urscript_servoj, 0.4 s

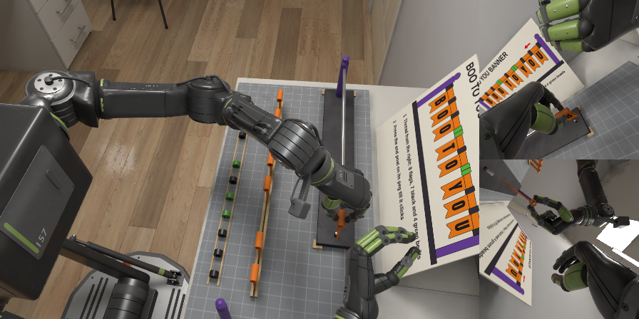R joints 71 9 -45 35 -31 54 5, 734 7 238, 83 55 12, -56 79 27, 6, tips 15 36 124, 21 58 125, 4 58 125, -13 58 122, -28 60 109. L joints 77 19 -57 74 42 -87 43, 647 102 134, 0 0 -100, -100 -1 0, 3, tips 15 -33 124, 16 -57 125, 6 -45 63, -10 -42 56, -22 -41 51. Torso joints 380. Base. Camera 561 -283 844, -16 57 -81, 98 17 -7
servoj([1.2384, 0.1530, -0.7778, 0.6121, -0.5489, 0.9439, 0.0867]) # right
rq_move(238) # right
set_thumb([0.015, 0.036, 0.124]) # right
set_index([0.021, 0.058, 0.125]) # right
set_middle([0.004, 0.058, 0.125]) # right
set_ring([-0.013, 0.058, 0.122]) # right
set_little([-0.028, 0.060, 0.109]) # right
servoj([1.3498, 0.3249, -0.9965, 1.2945, 0.7373, -1.5152, 0.7522]) # left
rq_move(248) # left
set_thumb([0.015, -0.033, 0.124]) # left
set_index([0.016, -0.057, 0.125]) # left
set_middle([0.006, -0.045, 0.063]) # left
set_ring([-0.010, -0.042, 0.056]) # left
set_little([-0.022, -0.041, 0.051]) # left
set_torso([0.380])
set_base([0.000, 0.000, 0.0000])

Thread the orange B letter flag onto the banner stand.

set_index([0.021, 0.057, 0.126]) # right
set_little([-0.027, 0.060, 0.109]) # right
servoj([1.3512, 0.3337, -0.9912, 1.2917, 0.7420, -1.5127, 0.7408]) # left
rq_move(255) # left
set_thumb([0.017, -0.044, 0.121]) # left
set_index([0.018, -0.046, 0.122]) # left
set_ring([-0.010, -0.043, 0.055]) # left
set_little([-0.022, -0.042, 0.051]) # left
set_base([0.000, 0.000, 0.0001])
